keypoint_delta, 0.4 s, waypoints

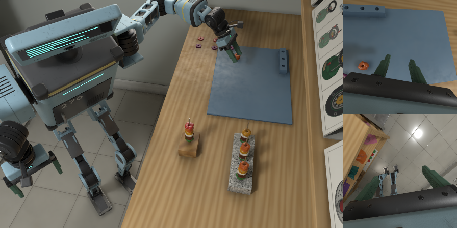R -421 811 453, 0 100 0, -78 0 -62, 110. L 260 937 1147, 51 82 -27, -47 0 -89, 48. Base. Camera 1055, -3 76 65, 100 4 0

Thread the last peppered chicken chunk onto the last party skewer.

R500501500500500500500500500 L526551617501500501501500501 B500500500
